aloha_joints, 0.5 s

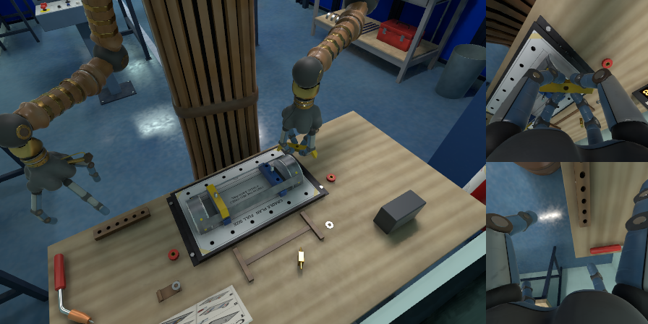R joints -21 -26 52 116 21 -99 15, 300 -519 151, 0 0 -100, 76 -64 0, 149, tips 0 -84 179, 144 0 159, 0 85 179, -146 0 158. L joints -72 -47 29 130 21 -87 -27, 285 230 146, 0 0 -100, -23 97 0, 29, tips 0 22 177, 21 3 177, -3 -27 177, -28 -4 177. Torso joints 694. Base. Camera 885 -69 813, -65 11 -75, 23 97 -6
[-1.249, -0.812, 0.513, 2.261, 0.362, -1.518, -0.473, 0.15, 0.000, 0.022, 0.177, 0.021, 0.003, 0.177, -0.003, -0.027, 0.177, -0.028, -0.004, 0.177, -0.359, -0.455, 0.903, 2.028, 0.359, -1.721, 0.266, 0.76, 0.000, -0.084, 0.179, 0.144, 0.000, 0.159, 0.000, 0.085, 0.179, -0.146, 0.000, 0.158, 0.694, 0.000, 0.000, 0.000]

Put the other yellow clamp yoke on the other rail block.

[-1.546, -0.752, 0.592, 2.209, 0.387, -1.544, -0.797, 0.07, -0.001, 0.007, 0.168, 0.006, -0.011, 0.168, 0.012, -0.007, 0.166, -0.006, 0.013, 0.165, -0.359, -0.455, 0.904, 2.028, 0.360, -1.721, 0.265, 0.77, 0.000, -0.084, 0.179, 0.147, 0.000, 0.157, 0.000, 0.085, 0.179, -0.145, 0.000, 0.158, 0.694, 0.000, 0.000, 0.000]
